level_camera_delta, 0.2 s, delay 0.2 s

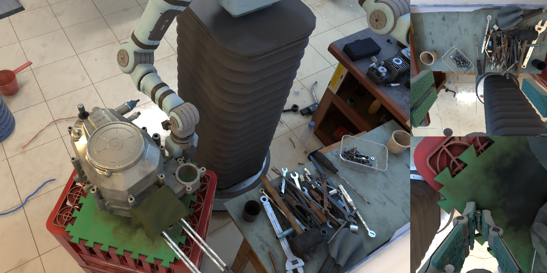R -32 973 550, -7 100 -6, -78 -9 -62, 9. L 612 712 568, 0 100 0, -86 0 -51, 120. Camera 1740, 4 83 56, 100 -5 0

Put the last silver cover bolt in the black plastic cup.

R501490501500500500499 L500500500
